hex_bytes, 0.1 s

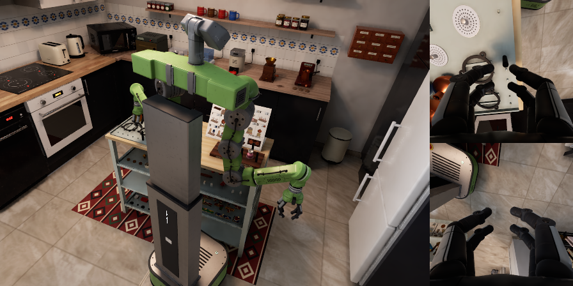R 417 1017 875, -2 100 -10, 98 0 -19, 31, tips 18 -24 147, 18 23 146, -18 24 147, -18 -24 146. L -442 978 1570, 1 100 0, -52 1 -85, 25, tips 18 21 147, 18 -21 147, -18 -20 147, -18 20 146. Base. Camera 1109, 3 58 82, 100 -6 0

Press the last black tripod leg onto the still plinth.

800800800800800800C168008008008008008008008008008008008007EC81584D800800800CE1800800800800800800800800800800800800800800800
